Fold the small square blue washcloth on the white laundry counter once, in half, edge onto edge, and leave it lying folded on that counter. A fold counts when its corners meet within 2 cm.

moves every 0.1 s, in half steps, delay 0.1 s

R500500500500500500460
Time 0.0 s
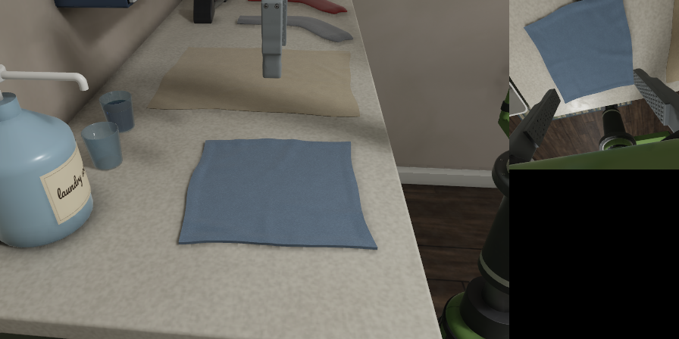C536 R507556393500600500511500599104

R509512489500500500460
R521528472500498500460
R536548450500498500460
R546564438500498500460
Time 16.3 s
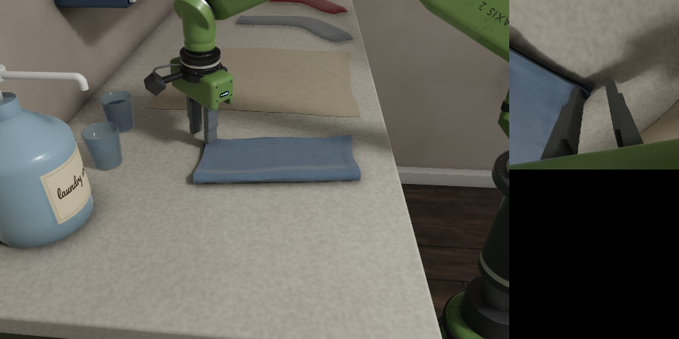C536 R475606421492599508430489570030

R494510505
hold
R500504500
R500496500
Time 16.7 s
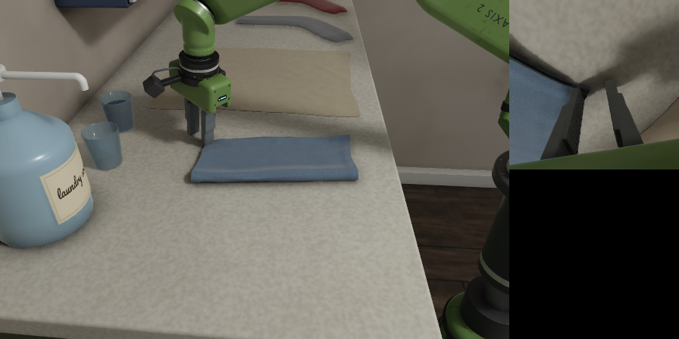C536 R474607422490599510430486570030

R501486499
R506468497499506501540
R513452496497518500500
R531438490496528498500
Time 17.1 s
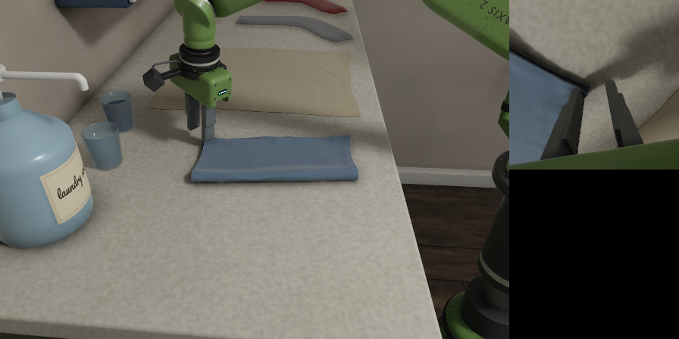C536 R475603421490599509432486572031

R554430482494534497500
R580430474494534497500
R594436469494532497500
R604446468494532497500
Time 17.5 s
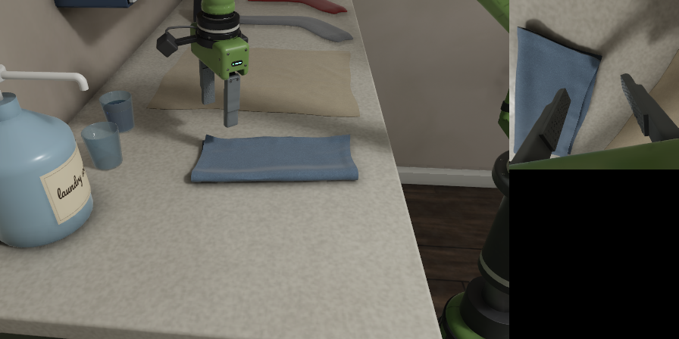C536 R489588417494600508452490587070

R609454467493532496500
R613460468493534496500
R613464468493534496500
R614470470494532497500
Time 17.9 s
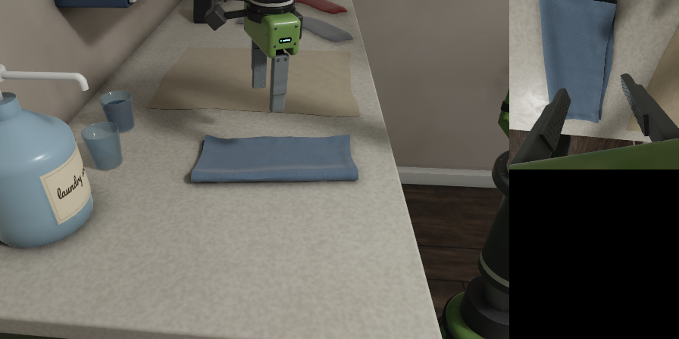C536 R508581411496600505469494595070

R611476472494532497500
R601482476494532497500
R581490484493532496500
R554494490493526496500
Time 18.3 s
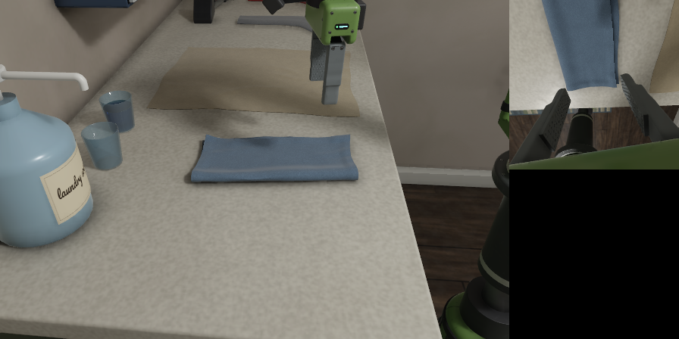C536 R528576406498600502491498600070

R527498497497514497500
hold
hold
hold
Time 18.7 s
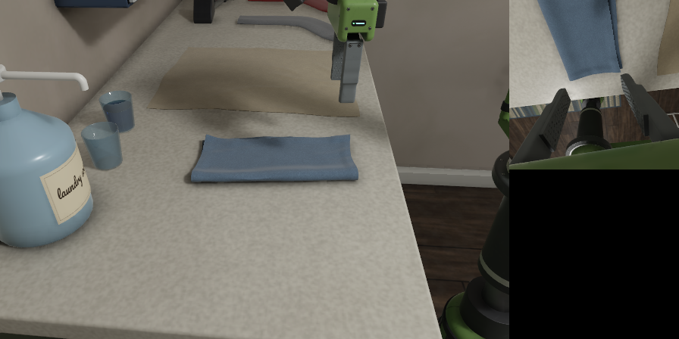C536 R534575406499600500500500600070

R479504504500488500460
R456510508500476500500
R432520512500468500500
R420528514500466500500
R410534516500466500500
